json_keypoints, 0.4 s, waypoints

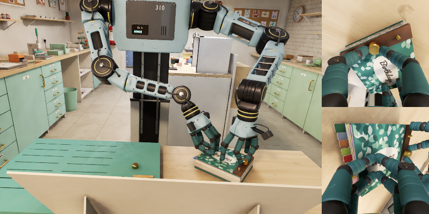R 385 240 50, 39 51 -77, 47 61 64, 0, tips 18 -4 129, 19 5 131, -19 6 132, -19 -3 130. L 437 316 60, 0 -1 -100, 46 -89 1, 14, tips 19 13 131, 19 -18 132, -19 -56 131, -19 56 131. Base. Camera 1062 39 441, -94 2 -33, 0 100 4
{"right": {"points": [337.7, 179.0, 141.6, 380.1, 233.9, 43.2, 389.4, 246.1, 56.0], "thumb": [18.4, -3.7, 129.4], "index": [18.6, 5.5, 131.2], "middle": [-18.6, 6.3, 131.7], "ring": [-18.6, -2.8, 130.2]}, "left": {"points": [436.5, 316.5, 180.1, 444.5, 300.6, 60.2, 428.6, 330.9, 60.0], "thumb": [19.0, 12.8, 131.2], "index": [18.6, -17.6, 132.4], "middle": [-18.6, -56.0, 131.2], "ring": [-18.6, 55.6, 131.1]}, "base": [0.0, 0.0, 0.000]}

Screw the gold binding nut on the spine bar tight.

{"right": {"points": [338.6, 178.5, 137.1, 380.8, 232.6, 38.2, 390.3, 245.0, 51.0], "thumb": [18.5, 17.2, 116.6], "index": [18.6, -28.6, 106.9], "middle": [-18.6, -29.5, 106.2], "ring": [-18.6, 29.2, 106.2]}, "left": {"points": [433.0, 332.9, 180.3, 430.1, 322.4, 60.3, 434.8, 341.8, 60.2], "thumb": [19.0, 4.5, 127.8], "index": [18.6, -10.4, 130.2], "middle": [-18.6, -56.0, 131.5], "ring": [-18.6, 55.1, 131.2]}, "base": [0.1, 0.1, 0.000]}
